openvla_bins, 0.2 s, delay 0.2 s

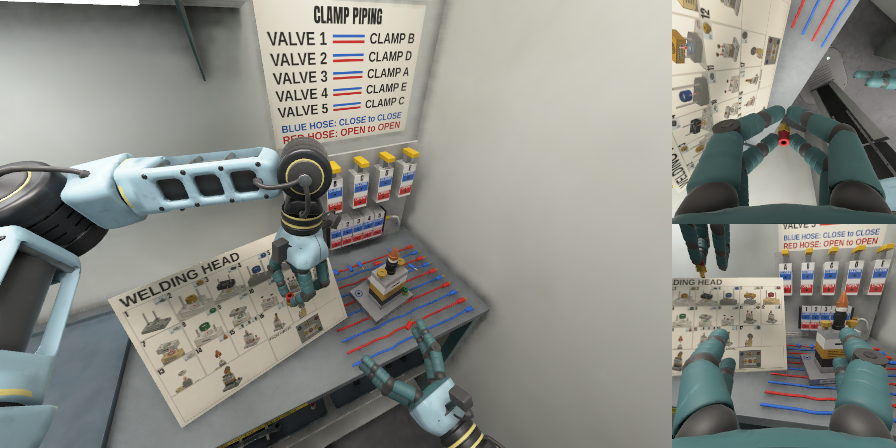R 113 235 449, -51 -59 63, 86 -32 40, 112, tips 19 -66 131, 19 66 131, -19 66 131, -19 -66 131. L -67 115 415, -12 85 52, 77 41 -49, 1, tips 19 10 129, 19 -7 128, -19 -12 130, -19 13 130. Base. Camera 1474, 0 -78 -62

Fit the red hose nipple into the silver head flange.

128 128 128 128 128 128 255 128 128 128 128 128 128 128 128 128 128 128 128 128 128 128 128 128 128 0 128 128 128 128 128 128 128 128 128 128 128 128 153 93 125
